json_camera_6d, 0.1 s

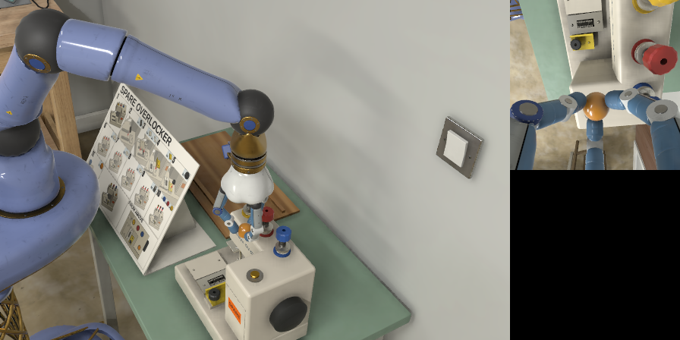R -18 107 1100, -5 79 62, 99 10 -5, 22, tips 0 -19 146, 18 10 146, -15 9 146. Base. Camera 1037, 4 -79 -61
{"arm": {"position": [-0.018, 0.107, 1.100], "rotation": [0.101, -0.610, 0.786, 0.994, 0.099, -0.052], "gripper": 0.022, "thumb": [0.000, -0.019, 0.146], "index": [0.018, 0.010, 0.146], "middle": [-0.015, 0.009, 0.146]}, "base": [0.000, 0.000, 0.000]}

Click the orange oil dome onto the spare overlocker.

{"arm": {"position": [-0.005, 0.150, 1.082], "rotation": [0.028, -0.610, 0.792, 0.999, 0.046, 0.000], "gripper": 0.007, "thumb": [0.000, -0.011, 0.143], "index": [0.008, 0.003, 0.141], "middle": [-0.006, 0.004, 0.141]}, "base": [0.000, 0.000, 0.000]}
